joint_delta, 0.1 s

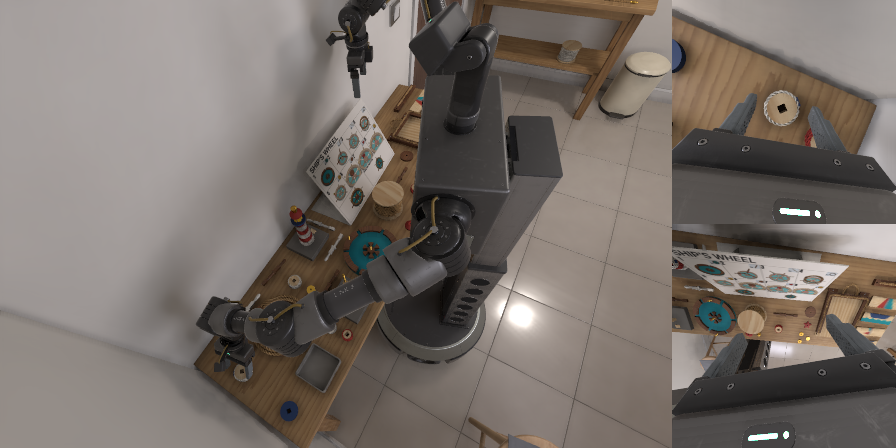R joints 157 52 -125 137 -78 41 167, 340 -348 451, 0 0 -100, 0 -100 0, 110. L joints 72 35 -93 47 -70 -29 2, 614 530 59, 8 46 -88, 98 -18 0, 72. Torso joints 824. Base. Camera 135 594 1118, 22 -50 -84, -97 -20 -14

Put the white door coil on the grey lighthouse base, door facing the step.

R500500500500500500499500 L500498500496500501499500 B500500500
